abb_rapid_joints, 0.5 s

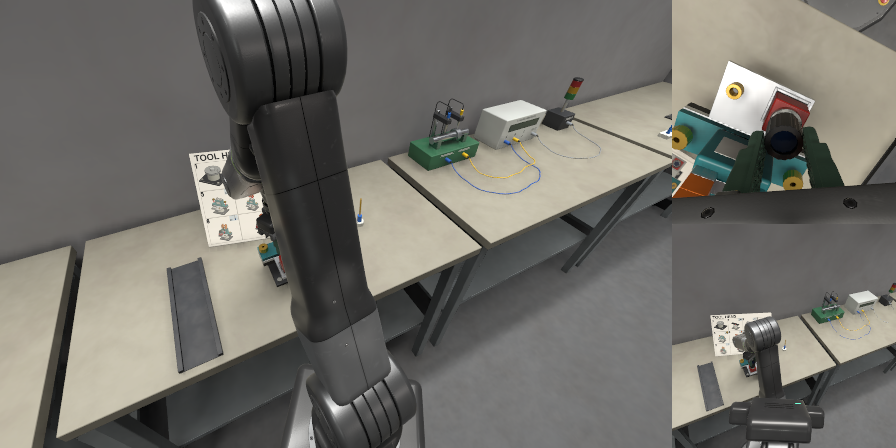R joints -40 29 102 0 50 -24, 412 214 175, 0 0 -100, -90 43 0, 32. Torso joints 539. Base. Camera -87 13 736, 72 10 -68, 14 -99 0
MoveAbsJ [-40.4,28.9,101.5,-0.3,49.7,-24.1], vmax, fine, tool0;
g_MoveTo 31.8;
Set_torso [538.9];
Set_base [0.0,0.0,0.0];

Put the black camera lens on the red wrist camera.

MoveAbsJ [-40.3,29.3,101.8,0.1,48.8,-24.9], vmax, fine, tool0;
g_MoveTo 22.4;
